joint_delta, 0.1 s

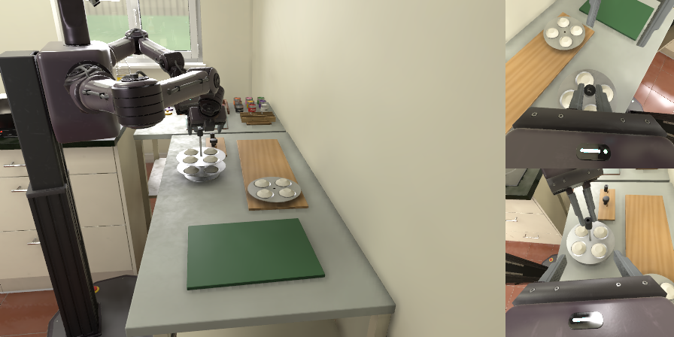R joints 111 74 -109 128 -46 26 70, 404 -111 1073, 6 70 -71, 100 -9 0, 90. L joints 107 52 -108 128 -39 3 93, 414 9 1042, 17 -62 -77, -97 -26 0, 21. Torso joints 757. Base. Camera 112 -1256 1474, 34 84 -42, 93 -37 1

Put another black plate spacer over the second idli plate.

L494500497499504495494491 B500500500
